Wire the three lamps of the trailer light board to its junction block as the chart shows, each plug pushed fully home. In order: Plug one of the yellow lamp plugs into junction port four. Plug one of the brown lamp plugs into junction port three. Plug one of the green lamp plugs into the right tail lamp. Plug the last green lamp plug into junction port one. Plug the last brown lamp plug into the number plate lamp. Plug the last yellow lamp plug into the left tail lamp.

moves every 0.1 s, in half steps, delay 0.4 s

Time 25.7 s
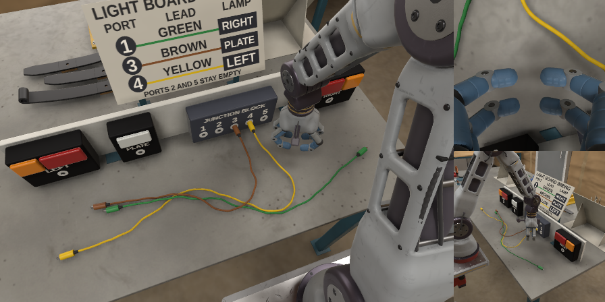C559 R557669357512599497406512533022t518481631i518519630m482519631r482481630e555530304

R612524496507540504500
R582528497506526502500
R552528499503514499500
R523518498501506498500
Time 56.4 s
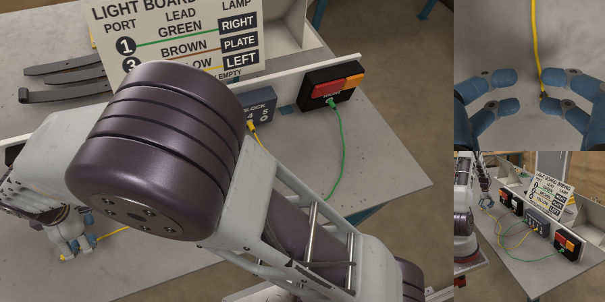C559 R418676293499600499546500411022t518481631i518519630m482519630r482481631e487550276

hold
R500508500
R499518502
R499526502500498500500
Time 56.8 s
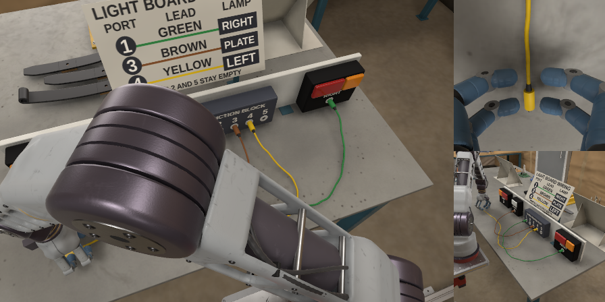C559 R417678290498600499551500414022t518481631i518519630m482519630r482481631e486551275

R500524500
R500520500
R500516500
hold
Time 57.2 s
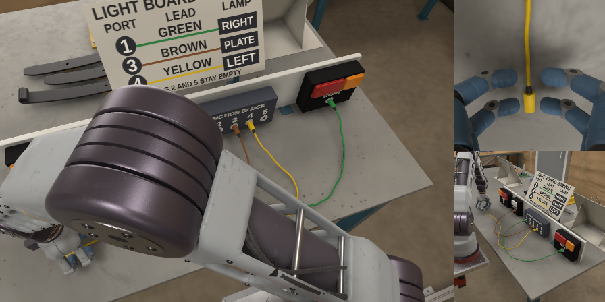C559 R417681290498600499551500414022t518481631i518519630m482519630r482481631e484553275

hold
hold
Rt500503500i500497500m500497500r500504500
Rt500504500i500496500m500495500r500505500
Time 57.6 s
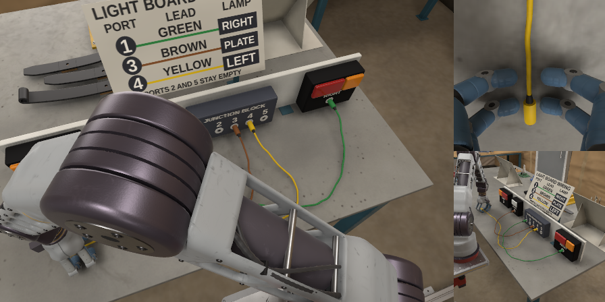C559 R417685290498600499551500414022t518481630i518519630m482519630r482481631e483555276

Ri500496500r500505500
Rt500503500i500496500m500495500r500505500
Rt500503500i500496500m500495500r500505500
Ri500496501m500500499r500500499
Rt500503500i500496500m500501499r500499499
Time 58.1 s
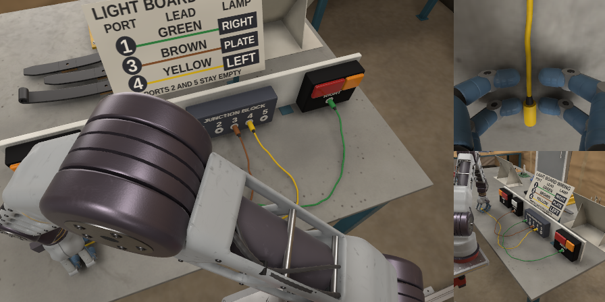C559 R417685290498600499551500414015t518485630i518516630m482515631r482485631e483554276

Rt500503500i500495500
Rt500504500i500495500
Ri500496500
Rt500504500i500495500
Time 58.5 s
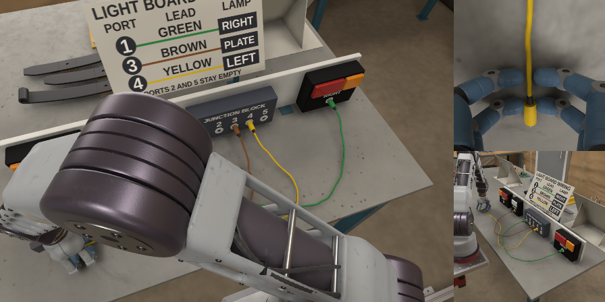C559 R417685290498600499551500414008t518488630i518511630m482515631r482486631e483554276

Ri500495500
Rt500504500i500495500
Rt500502498i500494497m500495498r500505498
Rt500509493i500486490m500486492r500514492
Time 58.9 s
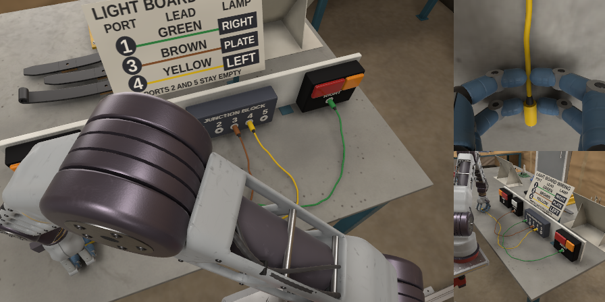C559 R417684290498600499551500414002t518491631i518508631m482515630r482485630e483554276

Rt500514489i500478483m500478487r500522487
Rt500515489i500476482m500478486r500522486
Ri500477483
hold
